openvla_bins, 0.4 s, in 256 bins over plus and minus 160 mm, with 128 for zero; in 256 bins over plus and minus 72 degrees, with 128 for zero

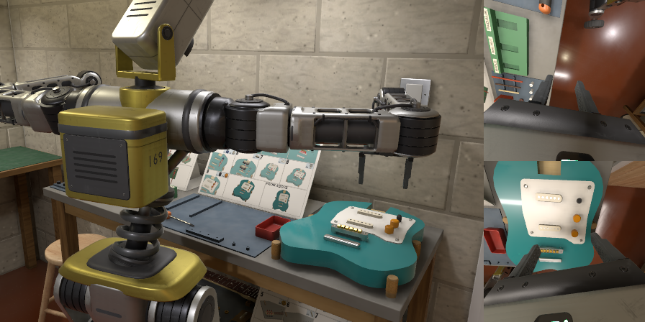R 364 52 1066, -2 97 26, 95 9 -29, 98. L -453 -34 1269, -2 97 26, -58 20 -79, 44. Base. Camera 503, 1 -97 -26

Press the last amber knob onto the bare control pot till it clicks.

119 105 144 128 128 128 243 128 128 128 128 128 128 103 128 128 128
